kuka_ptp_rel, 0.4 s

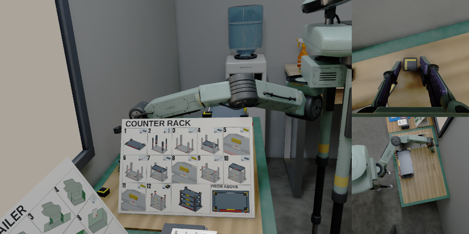R joints -52 114 118 72 54 49 8, 911 188 40, 41 -11 -91, -27 -96 0, 45. Torso joints 616. Base. Camera 458 1263 627, 20 -92 -33, -98 -19 -7

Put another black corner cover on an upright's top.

PTP_REL {A1 0.03, A2 -0.05, A3 0.00, A4 -0.11, A5 -0.05, A6 0.07, A7 0.10}
GRIP(4.9)
